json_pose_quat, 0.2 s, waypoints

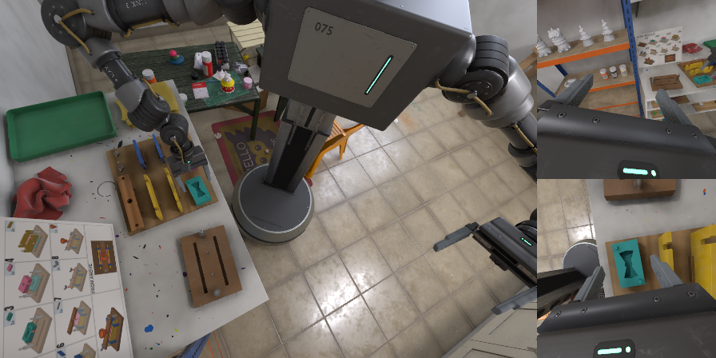R 338 -301 88, 27 31 -91, 75 -66 0, 80. L 463 328 452, 65 -71 -28, -75 -53 -39, 110. Camera 625 -62 862, -45 -1 -89, -30 94 14
{"right": {"position": [0.338, -0.301, 0.088], "rotation": [0.086, -0.891, -0.404, -0.190], "gripper": 0.080}, "left": {"position": [0.463, 0.328, 0.452], "rotation": [0.122, 0.649, -0.469, 0.586], "gripper": 0.110}}

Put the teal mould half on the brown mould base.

{"right": {"position": [0.337, -0.302, 0.072]}, "left": {"position": [0.463, 0.329, 0.452], "rotation": [0.123, 0.649, -0.468, 0.587]}}
